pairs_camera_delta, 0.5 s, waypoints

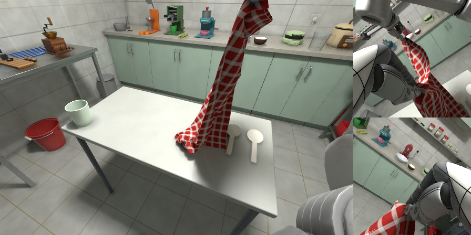R 266 -405 493, 13 55 83, 38 -80 47, 0, tips 17 41 134, 18 56 136, 7 48 68, -11 47 60. L 136 -214 261, 11 60 80, -39 76 -52, 0, tips 17 -43 134, 18 -57 136, 7 -49 68, -11 -47 60. Head -21 39. Camera 534, 0 -77 -63

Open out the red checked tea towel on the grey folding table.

R: position x=+36 y=-76 z=-86 rotation rx=+4.1 ry=+1.4 rz=-1.5 grip=+1 thumb thumb_x=+6 thumb_y=+43 thumb_z=-25 index index_x=+10 index_y=-43 index_z=-28 middle middle_x=+0 middle_y=+0 middle_z=+0 ring ring_x=-1 ring_y=-1 ring_z=+1 | L: position x=+35 y=-74 z=-90 rotation rx=+3.6 ry=+0.8 rz=-1.0 thumb thumb_x=+6 thumb_y=-43 thumb_z=-25 index index_x=+9 index_y=+43 index_z=-28 middle middle_x=+0 middle_y=+1 middle_z=+1 ring ring_x=+0 ring_y=+0 ring_z=+0
